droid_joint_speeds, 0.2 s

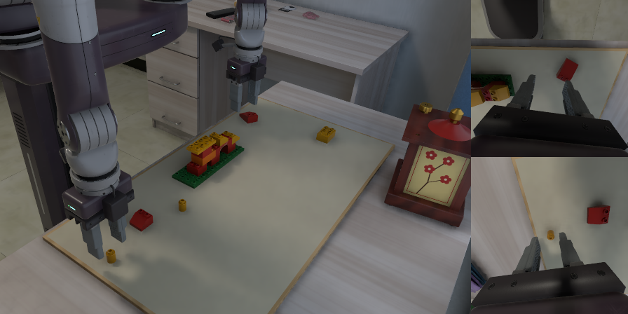R joints 15 32 49 95 -2 4 -14, 348 -269 57, 0 0 -100, -1 100 0, 37. L joints 20 5 77 99 -65 0 36, 258 261 78, 0 -1 -100, 16 99 -1, 53. Torso joints 742. Base. Camera 791 -567 583, -46 69 -57, 81 58 5

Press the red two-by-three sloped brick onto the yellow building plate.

[0.00, 0.00, 0.00, 0.00, 0.00, 0.00, 0.00, 0.60, 0.36, 0.13, -0.05, -0.07, -0.44, 0.00, -0.48, 0.44, 0.000, 0.000, 0.000, 0.00]
